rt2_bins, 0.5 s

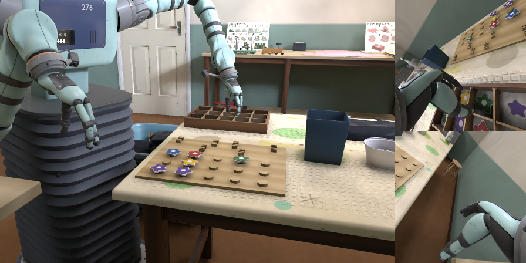R 420 -196 170, 0 0 -100, 100 0 0, 81, tips 13 -10 103, 18 89 104, 3 89 105. L 332 449 64, -2 -2 -100, -94 35 1, 28, tips 12 -11 105, 13 -67 106, 6 -37 62. Base. Camera 936 -476 364, -61 73 -32, 77 64 0

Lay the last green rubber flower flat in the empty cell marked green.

0 128 128 128 128 128 128 0 128 128 128 128 128 128 128 128 128 141 113 128 128 129 121 167 128 128 128 128 128 128 128 128 128 128 128 128
